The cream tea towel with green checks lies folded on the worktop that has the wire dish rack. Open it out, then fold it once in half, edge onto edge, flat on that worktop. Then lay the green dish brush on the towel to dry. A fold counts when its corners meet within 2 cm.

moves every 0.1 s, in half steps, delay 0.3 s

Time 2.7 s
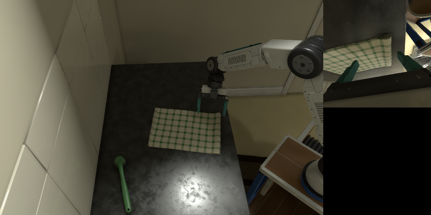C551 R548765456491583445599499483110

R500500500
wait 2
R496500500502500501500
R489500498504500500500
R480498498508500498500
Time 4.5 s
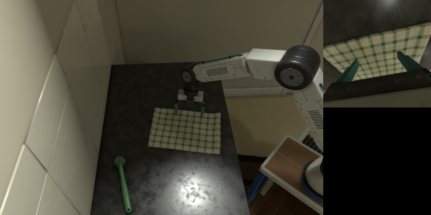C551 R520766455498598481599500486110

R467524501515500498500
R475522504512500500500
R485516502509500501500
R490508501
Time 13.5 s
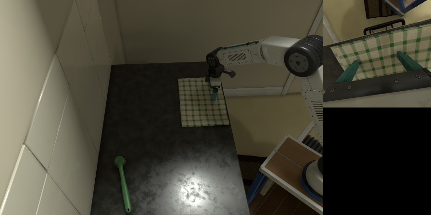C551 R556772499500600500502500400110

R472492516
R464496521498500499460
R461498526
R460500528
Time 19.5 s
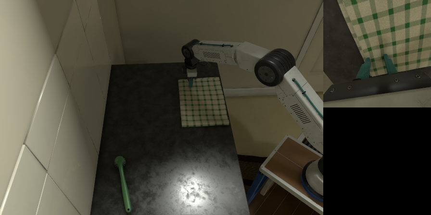C551 R528774516501600500503500400038

hold
hold
hold
hold
R501500498500500500518
hold
R500500500
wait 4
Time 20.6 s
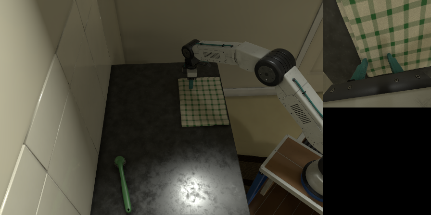C551 R528774516501600500503500400056

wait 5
R501494498
R501490498
R502492501
R504496505497500501500
R508498507
R511500509497502501500
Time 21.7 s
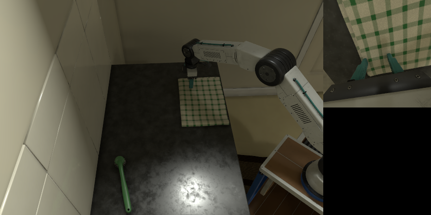C551 R529773516501600500503500400056

R510500511
R509500512
R508502510
R509502508
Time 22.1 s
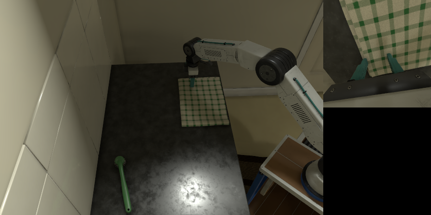C551 R531773518500600498502498400056

hold
R502500501
hold
hold
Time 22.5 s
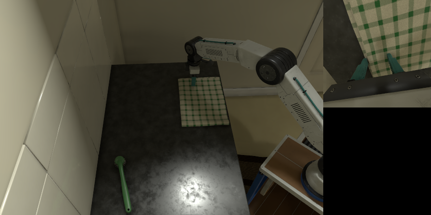C551 R532773520500600498502498400056

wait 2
R498502499
hold
R500502500
hold
R502502501
hold
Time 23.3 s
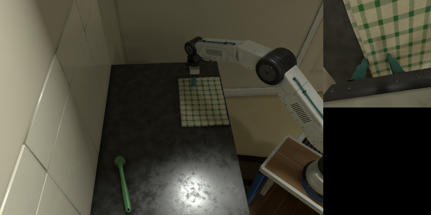C551 R532773520500600498502498400056

hold
R500500500
R500502500
hold
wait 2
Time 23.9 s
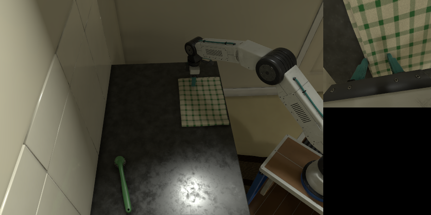C551 R532774520500600498502498400056

hold
R501500498
R501502498
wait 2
R499500502
hold
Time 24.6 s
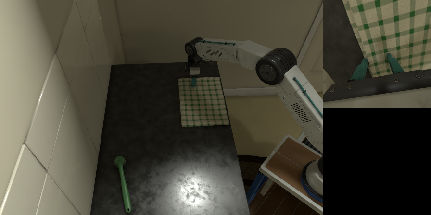C551 R532774520500600498502498400056

R500502500
R503502499
hold
hold
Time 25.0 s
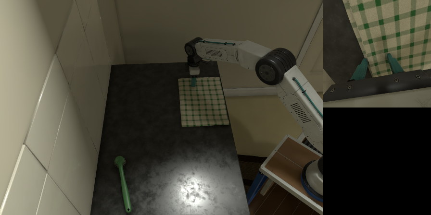C551 R532774520500600498502498400056

hold
hold
hold
R500502500
hold
R500500500
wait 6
R501500498
hold
hold
hold
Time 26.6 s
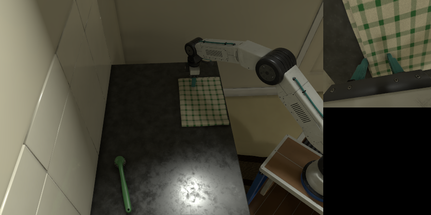C551 R532775520500600498502498400056

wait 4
R501502503
hold
R500500500
hold
hold
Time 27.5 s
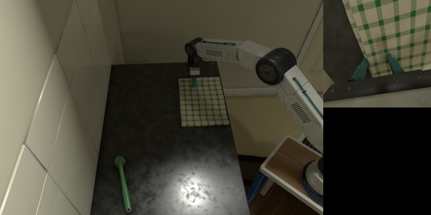C551 R532775520500600498502498400056

hold
hold
hold
R500500500500500500497
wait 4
R500502500500500500497
hold
R500500500500500500497
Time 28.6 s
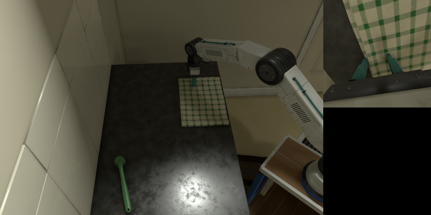C551 R532775520500600498502498400053

hold
R500500500500500500497
hold
R501502498500500500497
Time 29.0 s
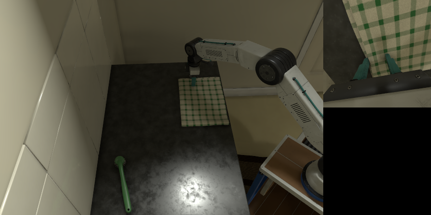C551 R532775520500600498502498400047

hold
R500500500
hold
hold
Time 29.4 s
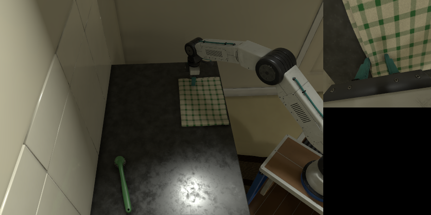C551 R532775520500600498502498400042

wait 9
R502500501
hold
R500500500
hold
hold
hold
R500498500
hold
hold
hold
hold
hold
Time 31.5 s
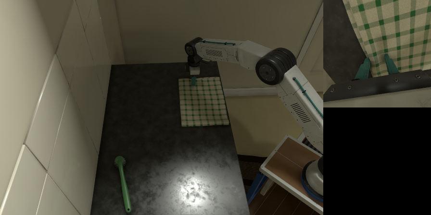C551 R532774520500600498502498400042

hold
hold
hold
R500498500500500500497
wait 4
R501500498500500500497
hold
R500500500500500500497
hold
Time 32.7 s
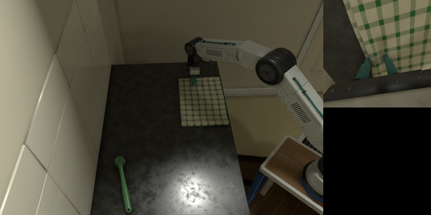C551 R532774520500600498502498400036

R502500501500500500497
hold
R500500500500500500497
hold
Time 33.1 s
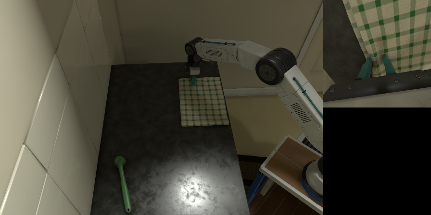C551 R532774520501600498502498400030

hold
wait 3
R500498500499500502505
hold
hold
